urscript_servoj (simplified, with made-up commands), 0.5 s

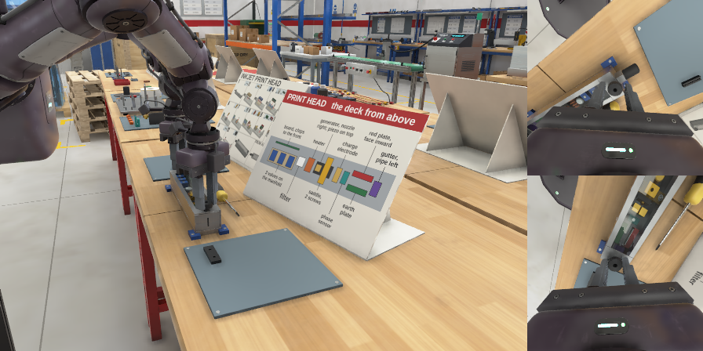R joints 123 42 -130 119 -64 13 -140, 421 -190 976, 0 0 -100, 85 53 0, 25. L joints 110 30 -112 114 -72 11 137, 417 96 975, 0 0 -100, 58 81 0, 35. Torso joints 755. Base. Camera 246 -1001 1329, 33 88 -34, 94 -35 0
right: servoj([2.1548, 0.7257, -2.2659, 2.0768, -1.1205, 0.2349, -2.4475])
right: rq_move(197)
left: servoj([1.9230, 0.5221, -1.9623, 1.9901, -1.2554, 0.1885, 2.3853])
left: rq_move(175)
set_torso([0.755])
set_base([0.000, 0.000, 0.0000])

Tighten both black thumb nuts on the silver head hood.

right: servoj([2.1463, 0.7357, -2.2545, 2.0768, -1.1319, 0.2307, -2.3307])
right: rq_move(255)
left: servoj([1.9463, 0.5138, -1.9883, 1.9938, -1.2316, 0.2021, 2.2693])
left: rq_move(255)
set_base([0.000, 0.000, -0.0002])
